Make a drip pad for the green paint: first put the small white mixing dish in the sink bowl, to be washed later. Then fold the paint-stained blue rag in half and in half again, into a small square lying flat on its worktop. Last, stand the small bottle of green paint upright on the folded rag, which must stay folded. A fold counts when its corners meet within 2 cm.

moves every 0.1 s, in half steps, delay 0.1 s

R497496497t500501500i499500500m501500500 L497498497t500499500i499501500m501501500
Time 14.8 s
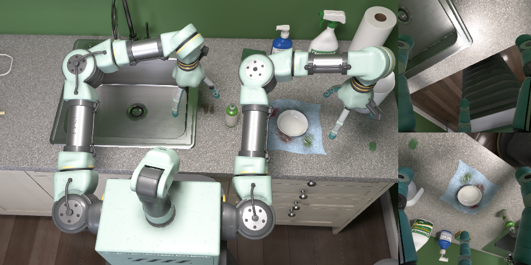C561 R603744399500600500400500504142t500418647i571541647m429541647e536703404 L490748422500600500600500496142t500582647i571459647m429459647e422700408

R496494488496504499500t500505500i496498500m504498500 L489498496500496500500t500491500i492505500m508505500
R496490473493510497500 L474500494500490500500t500488500i490506500m510506500
R493482448485518494500t500504500i496498500m504498500 L452502491500480500500t500489500i490505500m510505500
R489474426477526493500t500503500i497498500m503498500 L428504486500470500500t500492500i491505500m509505500
R485466410471532491500t500503500i497498500m503498500 L407504484500462500500t500494500i490505500m510505500
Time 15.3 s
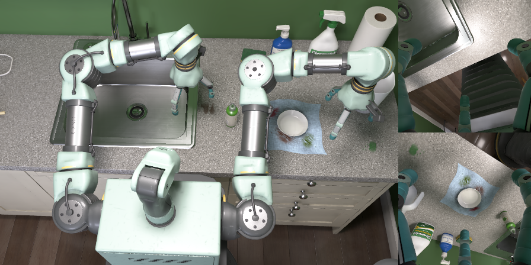C561 R603743396501600497400501508138t500423647i566539647m434539647e536703404 L487748421500600500600500500125t500571647i561465647m439465647e419701408

R481462402468536489500t500503500i497498500m503498500 L395506482500456500500t500495500i490506500m510506500
R478458399466538488500i500500499m500500499 L390506479500454500500t500495500i491506500m509506500
R476454398466540488500t500505502i492495502m508495502 L388508479500452500500t500493500i490506500m510506500
R473452401466540488500t500501500i499500500m501500500 L388508474500452500500t500492500i490506500m510506500
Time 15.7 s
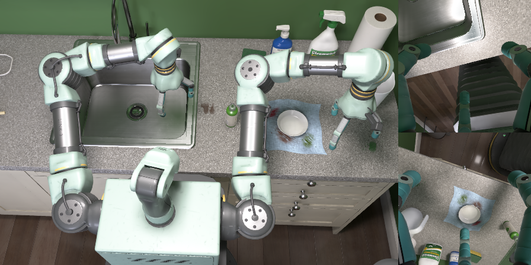C561 R601738381504598480404509526130t500427647i563536647m437536647e534704404 L472750419500600500597500522103t500563647i550471647m450471647e404703407

R470448404466540488500t500505501i491495502m509495502 L388508472500450500500t500492500i490506500m510506500e396528473
R466446407466540488500t500498499i502501499m498501499 L390508467500452500500t500492500i490506500m510506500e399528468
R463444410466540488500t500498499i503502499m497502499 L392508463500452500500t500492500i489506500m511506500e398532463
R461440413466538488500 L392510459499452502500t500491500i489506500m511506500
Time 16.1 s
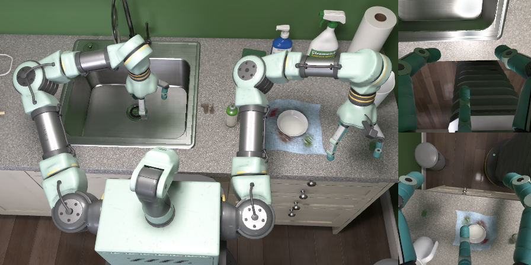C561 R597730365504592462413522543119t500431648i557533648m443533648e534705405 L455751415501600501588499547079t500554647i539478647m461478647e387707403

R460438417466538488500 L396510454499450502500t500489500i489506500m511506500
R457434425466538488500 L397510450497450501500t500488500i490506500m510506500
R455434430466540488500 L399510445498452499500t500488500i495503500m505503500
R450430437466540488500 L404508444498454499500t500487500i496502500m504502500
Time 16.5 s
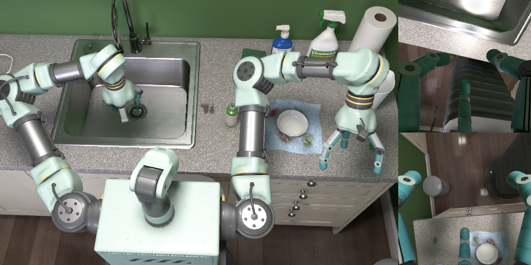C561 R590721352500584445425536556128t500428647i562536647m438536647e534706405 L438753409500600501572499569051t500541647i526485647m474485647e371711395

R446428442466540488500 L411508447500456500500
R443426449466540488500 L427506456499464502500t500493498i488507496m512507496
R442424457466540488500 L445506465499472502500t500496500i499501500m501501500
R440424467466540488500 L464502477499482502500t500493498i493504497m507504497
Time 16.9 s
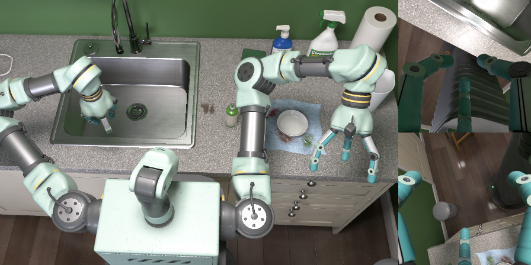C561 R582709342492572431441552562128t500428647i562536647m438536647e536707405 L423755401501600500553499585035t500528647i521488647m479488647e357715385

R439422475466540488500 Lt500498500i505497501m495497501
R436424483466540488500 L494498493
R434424488468540489500
R432428497468540487500 Lt500501501i502499501m498499501
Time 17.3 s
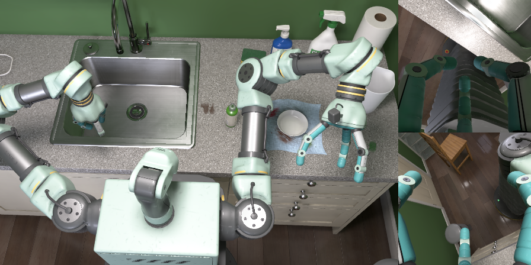C561 R571696338480560422459567562128t500428647i562536647m438536647e537708405 L418755398500600500546500589030t500524646i520489646m480489646e353716381

R431428505467540487500
R429434515467540485500
R428438523467540485500
R427446531468540483500
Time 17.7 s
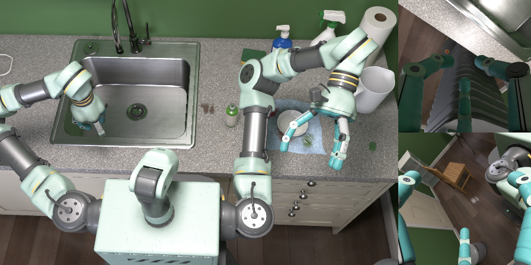C561 R560685338467547418478580556128t500428647i562536647m438536647e538709405 L418755398500600500546500589034t500525647i522487647m478488647e353716381

R429452538470540484500
R430460545471540482500
R430468552471540482500
R432478557471540482500
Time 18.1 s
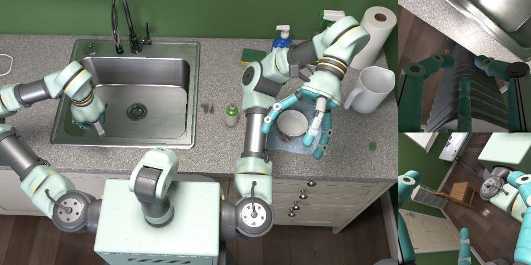C561 R548677344453537420497590544128t500428647i562536647m438536647e541713406 L418755398500600500546500589034t500525647i522488647m478488647e353716381

R434488562473542481500
R436500569474542479500
R438510574476542480500
R443524578478542478500
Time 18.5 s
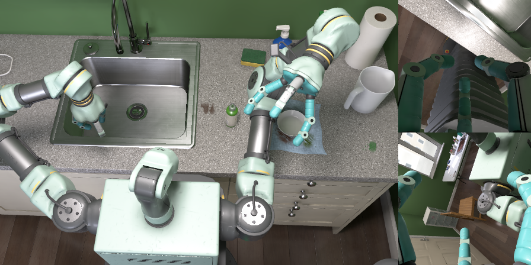C561 R536674355440531426515595528128t500428647i562536647m438536647e546719406 L418755398500600500546500589034t500525647i522488647m478488647e353716381

R448536582481544477500e579562485
R453550585483544474500e598564475
R461564586485544472500e611560465
R471578583489542470500e612554457
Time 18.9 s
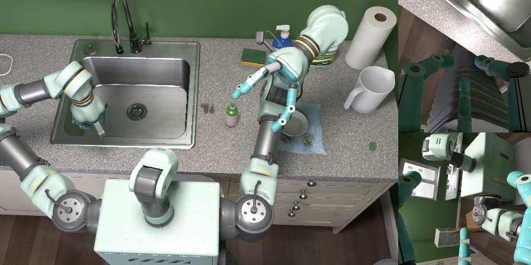C561 R527679369428532438532594511128t500428647i562536647m438536647e556728405 L418755398500600500546500589034t500525647i522488647m478488647e353716381

R481592581492540467500e619546444
R494600575493538463500
R505606569494536461500e614522431
R518614561495534459500e606516428
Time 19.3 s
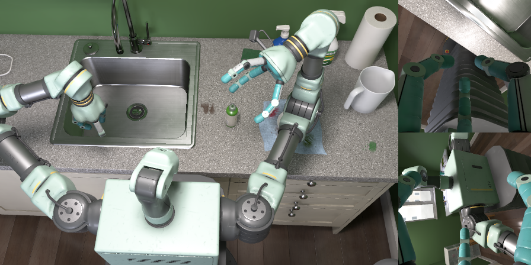C561 R523692383423542452549587497128t500428647i562536647m438536647e574736397 L418755398500600500546500589034t500525647i522488647m478488647e353716381

R529620557497534458500
R539622552498532456500
R547622549498530456500e585494422
R554624548498528456500
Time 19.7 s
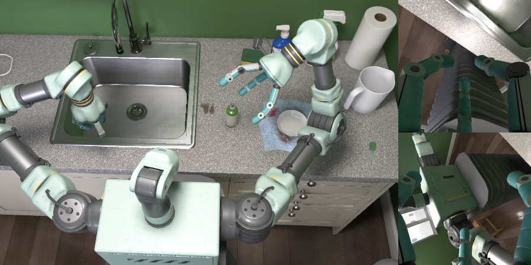C561 R526712393426558465566574484128t500428647i562536647m438536647e589739386 L418755398500600500546500589034t500525647i522488647m478488647e353716381

R561624546500528457500
R566622546503528456500
R569620547503526456500
R573616549505524457500
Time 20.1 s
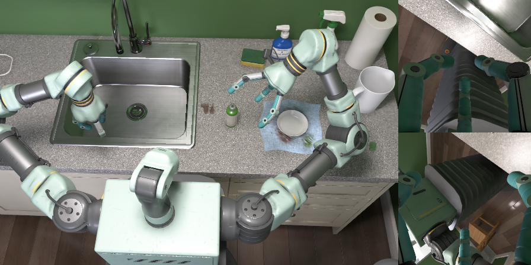C561 R536732401437574475578556472128t500428647i562536647m438536647e601738375 L419755398500600500546500589034t500525647i522488647m478488647e353716381

R577614550506524457500
R579612549508522458500
R581610550507522460500
R583608551507520460500
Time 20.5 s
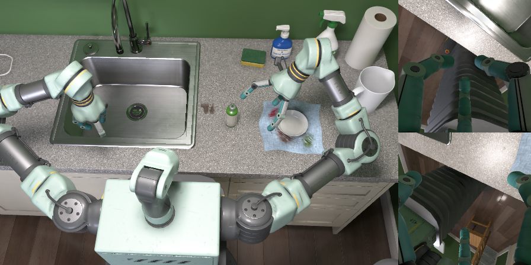C561 R548751410453587484584538462128t500428647i562536647m438536647e606737368 L419755398500600500546500589034t500525647i522488647m478488647e353716381

R584608549507520460500e504520491
R584608549509518461500e504522491
R585608547509516461500e500528496
R585608545509514461500
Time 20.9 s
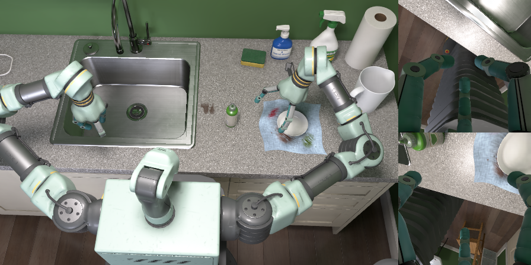C561 R562769419472596492586522454128t500428647i562536647m438536647e608739365 L419755398500600500546500589034t500525647i522488647m478488647e353715381

R587602541509512461500
R577588533510510465500
R561570525507508471500
R542544515506504481500
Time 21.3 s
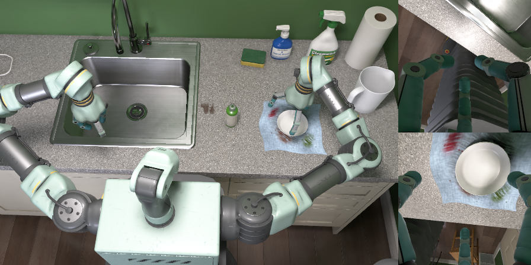C561 R576787426492600497585506448128t500428647i562536647m438536647e608743364 L419755398500600500546500589034t500525647i522488647m478488647e353716381

R521524506
hold
hold
hold
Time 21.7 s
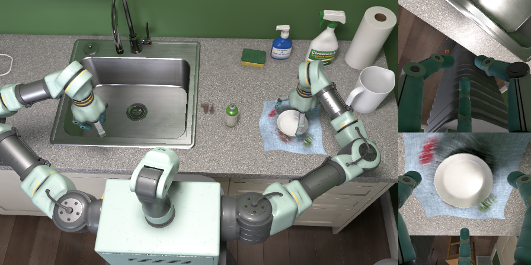C561 R582793428500600500585500447128t500428647i562536647m438536647e608745363 L419755398500600500546500589034t500525647i522488647m478488647e353716381

hold
hold
R499496497
R497494497 L497496497
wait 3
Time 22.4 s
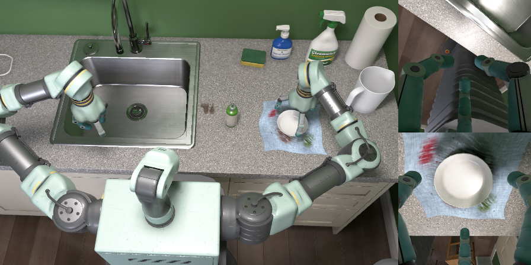C561 R582793428500600500585500447128t500428647i562536647m438536647e608745363 L418755398500600500546500589034t500525647i522488647m478488647e353715381

R499498497
R500512500
R499530504
R498550506
R499562504
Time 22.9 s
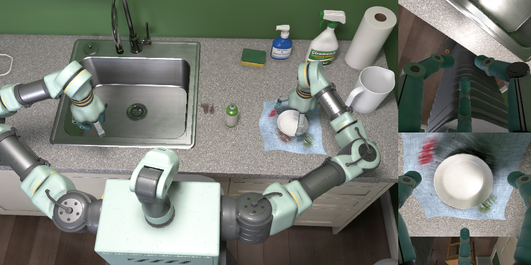C561 R582794428500600500585500447128t500428647i562536647m438536647e607746363 L418755398500600500546500589034t500525647i522488647m478488647e353715381

R499560502
R498552499
R498540499
R499532497
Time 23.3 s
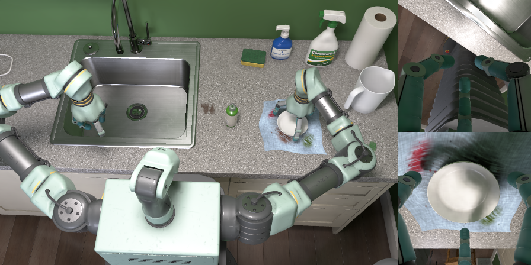C561 R582804429500600500585500447128t500428647i562536647m438536647e606751363 L418755398500600500546500589034t500525647i522488647m478488647e353715381

R499520497
R497510497501502498500
R491502494500506500500
R484498491500510500500
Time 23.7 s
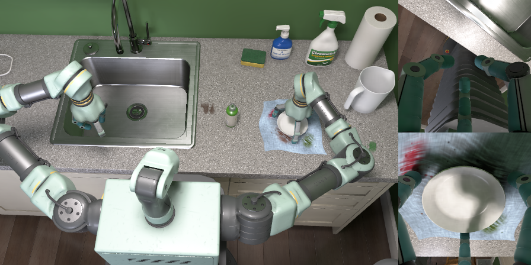C561 R582808429500600500585500447128t500428647i562536647m438536647e606753363 L418755398500600500546500589034t500525647i522488647m478488647e353715381

R476496490500516500500
R468496487500518500500
R465498486500522500500
R459498484500524500500
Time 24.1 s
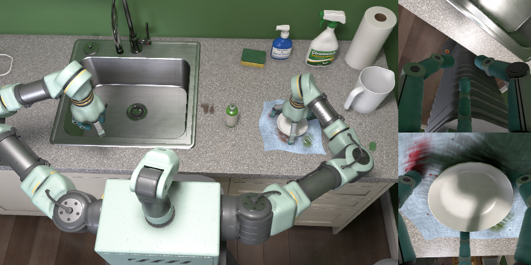C561 R579808428500600500581500441128t500428647i562536647m438536647e606754363 L418755398500600500546500589034t500525647i522488647m478488647e353715381

R457498483500528500500
R455496482500528500500
R455496484500528500500e487522510
R457496485502528501500
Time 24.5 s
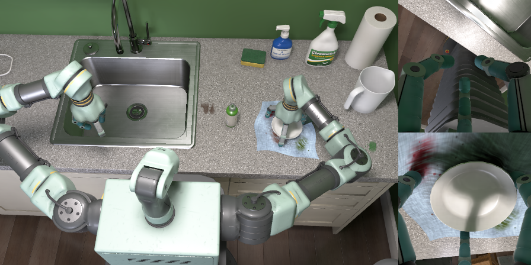C561 R572809426500600500571500430128t500428647i562536647m438536647e605755364 L418755398500600500546500589034t500525647i522488647m478488647e353715381

R459498484500526500500
R463498485500524500500
R467498487500520500500e491502512
R472498489500516500500e494496510
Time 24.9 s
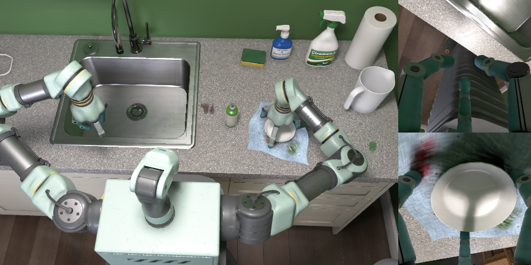C561 R566808424500600500560500420128t500428647i562536647m438536647e603758365 L418755398500600500546500589034t500525647i522488647m478488647e353716381

R480498490500512500500
R490496494
R495490496
R499482497
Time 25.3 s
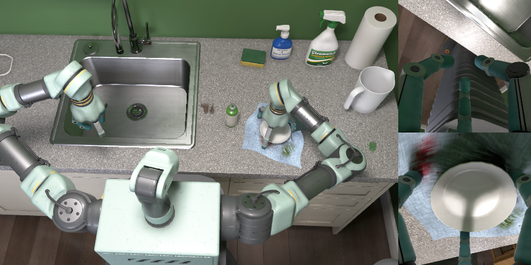C561 R562809423500600500554500416128t500428647i562536647m438536647e603758366 L418755398500600500546500589034t500525647i522488647m478488647e353715381

hold
hold
hold
hold
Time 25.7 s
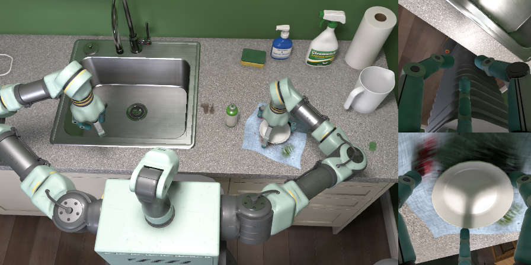C561 R562807422500600500554500416128t500428647i562536647m438536647e603757366 L418755398500600500546500589034t500525647i522488647m478488647e353715381

R510498497
R519500497
R519508497
R512514498
R505514498
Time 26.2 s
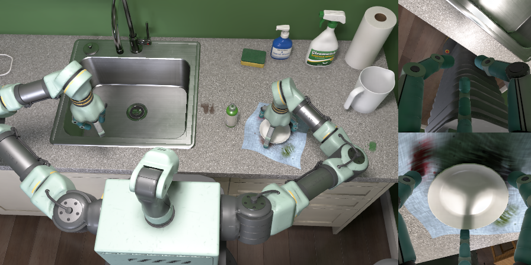C561 R564807422500600500554500416128t500428647i562536647m438536647e604757365 L418755398500600500546500589034t500525647i522488647m478488647e353715381

R501508498
R493502497
R485500494i500499500
R477500493500502500500m500499500
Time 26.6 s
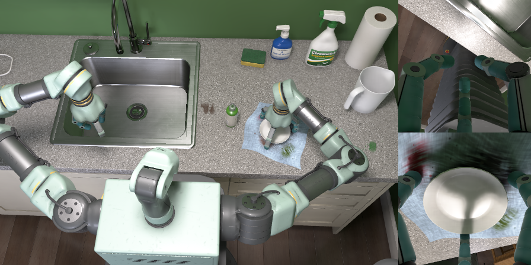C561 R565809422500600500554500416129t500428647i562537647m438537647e604757364 L418755398500600500546500589034t500525647i522488647m478488647e353715381

R471500491500504500500
R469500492500506500500
R470500490t500501500m499499500
R477500493
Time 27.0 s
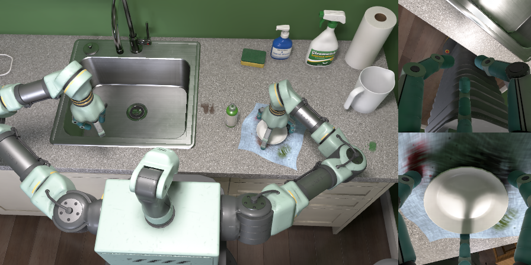C561 R561809422500600500552500415129t500428647i563536647m438536647e603758366 L418755398500600500546500589034t500525647i522488647m478488647e353715381

hold
R493490495
R497482497
R497480497i499500500
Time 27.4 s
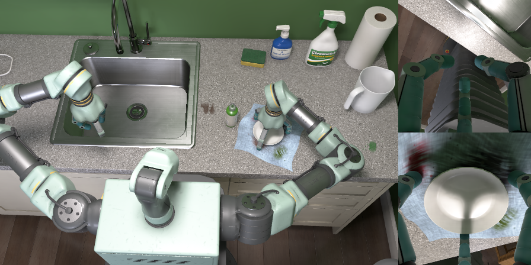C561 R558809421500600500551500414128t500428647i563536647m438536647e602759366 L418755398500600500546500589034t500525647i522488647m478488647e353715381

R499486497
hold
hold
hold
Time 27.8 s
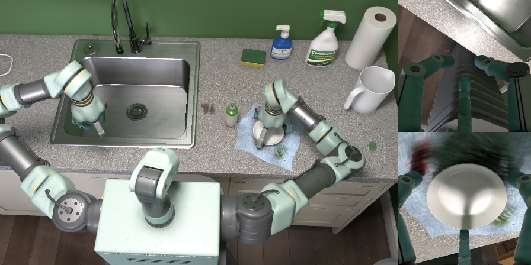C561 R558807421500600500551500414127t500429647i562536647m437536647e602757367 L418755398500600500546500589034t500525647i522488647m478488647e353715381

Rt500505500i496498500m504498500
hold
Ri496498500m504498500
Rt500502500i496497500m504498500
Rt500502500i496497500m504498500
Ri496497500m504498500
Rt500503500i496498500m504498500
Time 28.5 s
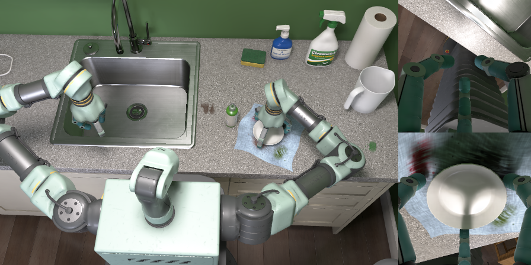C561 R558807421500600500551500414115t500434647i556532647m443532647e602757367 L418755398500600500546500589034t500525647i522488647m478488647e353715381

Rt500503500i495498500m504498500
Rt500503500i495498500m505498500
Rt500503500i495497500m505498500
Rt500503500i501500500m500501500
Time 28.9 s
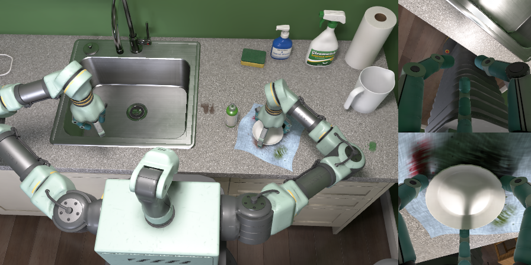C561 R558807421500600500551500414106t500437647i552530646m447530646e602757367 L418755398500600500546500589034t500525647i522488647m478488647e353715381

Rt500499500i499499500m501500500
Rt500503500i494497500m506497500
Rt500506500i488494500m511493500
hold
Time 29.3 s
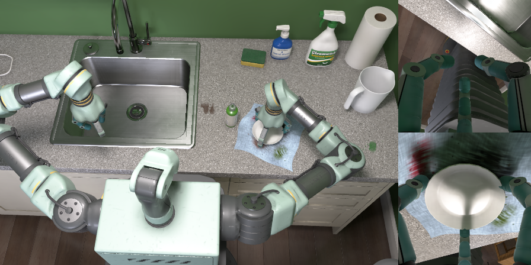C561 R558807421500600500551500414104t500438646i551529646m449530646e602757367 L418755398500600500546500589034t500525647i522488647m478488647e353715381

Rt500506501
R499490497
R499476497m509496501
R499458497i491495500
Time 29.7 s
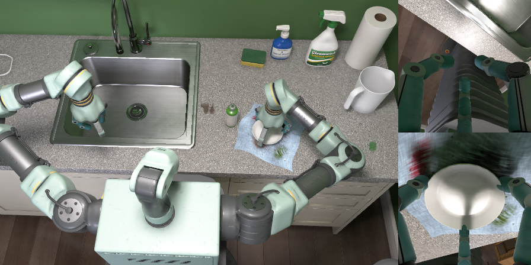C561 R558806421500600500551500414102t500439647i549529646m449529646e602757367 L418755398500600500546500589034t500525647i522488647m478488647e353715381

R501440498
R501436498e503456514
R501440498e504458512
R499458497
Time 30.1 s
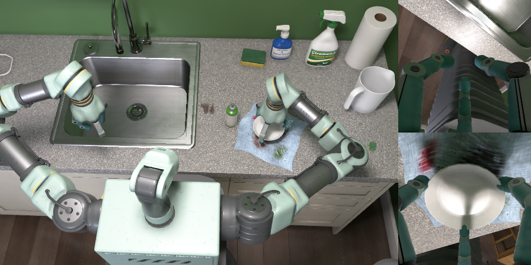C561 R558798421500600500551500414102t500439647i550528646m449529647e603753368 L418755398500600500546500589034t500525647i522488647m478488647e353715381

R499474497
hold
hold
hold
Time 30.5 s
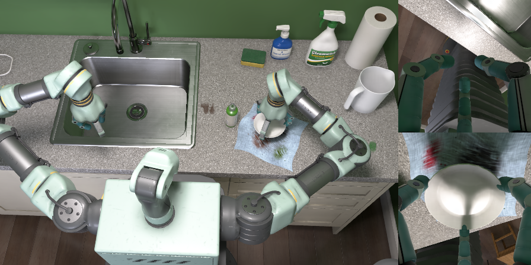C561 R558794421500600500551500414102t500439647i550528646m449529647e603749369 L418755398500600500546500589034t500525647i522488647m478488647e353716381

R499498497
R499494497
R494480498
R491458501
R484426502500502500500
R477398504e488432530
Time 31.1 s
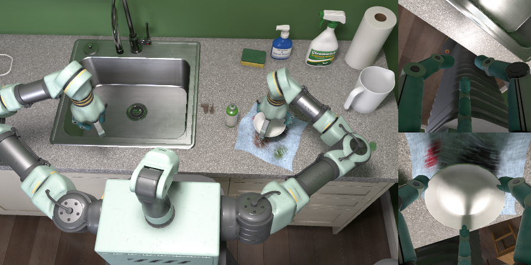C561 R558792421500600500551500414102t500439647i550528646m449529647e603748369 L418755398500600500546500589034t500525647i522488647m478488647e353716381

R464378505e483408536
R449372508e471400546 Le501502503
R421392515500502500500e449414562
R394418522e429430575
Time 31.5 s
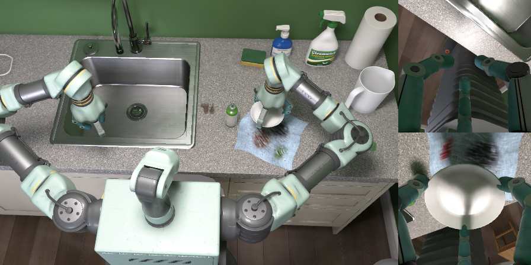C561 R553775422500600500550500414102t500439647i550528646m449529647e601735374 L418755398500600500546500589034t500525647i522488647m478488647e353716381

R371452526500502500500
R361476530
R356490531
R354496530502502501500
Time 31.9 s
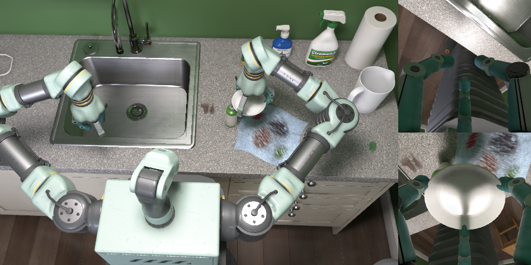C561 R535765426500600500550500413102t500439647i550528646m449529647e589726387 L418755398500600500546500589034t500525647i522488647m478488647e353716381

R354498530
R354498530
R354498530500502500500
R354498530
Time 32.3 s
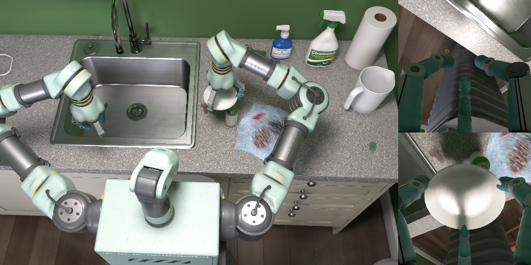C561 R511765432500600500549500413102t500439647i550528646m449529647e571725399 L418755398500600500546500589034t500525647i522488647m478488647e353716381

R354498530
R354504530
R359518530502502501500
R367536526i492494500m509495500
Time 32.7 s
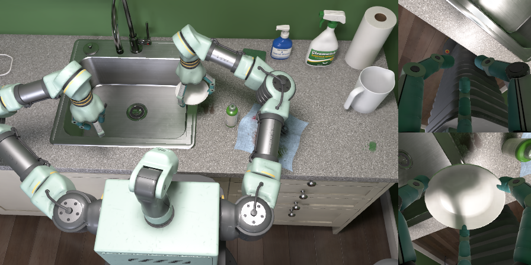C561 R488765437501600499548499412102t500439647i550528646m449529647e549723406 L418755398500600500546500589034t500525647i522488647m478488647e353716381

R383566524
R402592519
R425616515502502501500
R446630511
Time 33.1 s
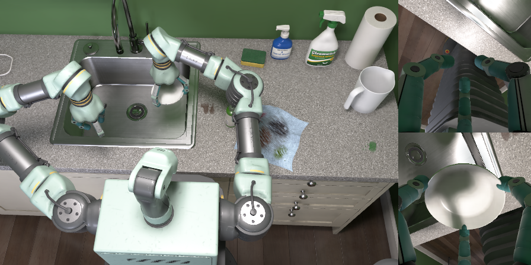C561 R468774442501600499547499412102t500439647i550528646m450529647e528728409 L418755398500600500546500589034t500525647i522488647m478488647e353716381

R460638508
R468642504
R478644502
R487646499
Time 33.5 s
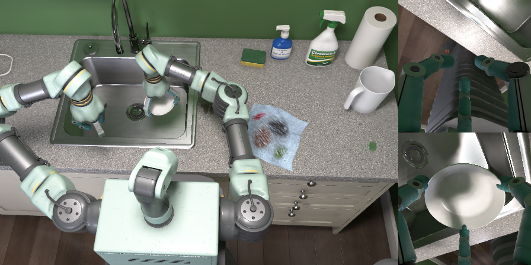C561 R460795444501600499547499412102t500438647i550528646m450529647e520741408 L418755398500600500546500589034t500525647i522488647m478488647e354716381

R496646499e477584478
R499646497e473576476
R501644496
R501640496i491496500m507495500 L503498497
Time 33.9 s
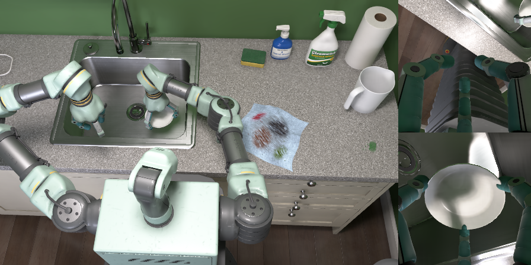C561 R457819444501600500547499412102t500438647i550528646m450529647e516755405 L418755398500600500546500589034t500525647i522488647m478488647e353716381

R501624496
R501602496
R503576497
R504554495
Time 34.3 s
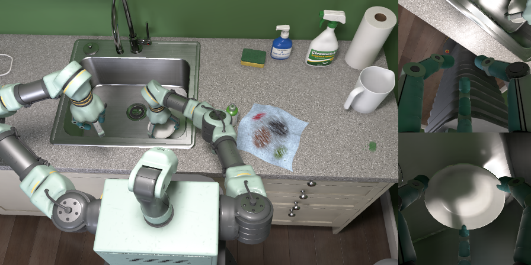C561 R457840444501600499547499412102t500439647i550528646m449528647e510766400 L418755398500600500546500589034t500525647i522488647m478488647e353716381

R504540495
R503530497
R501520496
hold
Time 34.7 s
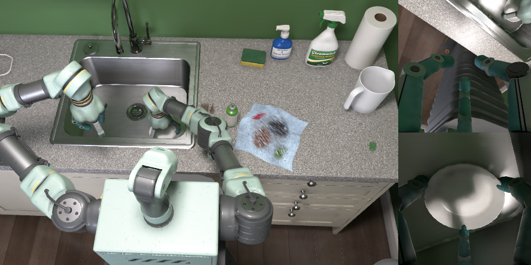C561 R458849444500600500547500412102t500439647i549528646m449528647e507770397 L418755398500600500546500589034t500525647i522488647m478488647e354716381

Ri492494500m508496500
hold
hold
Rt500503500i496497500m504498500
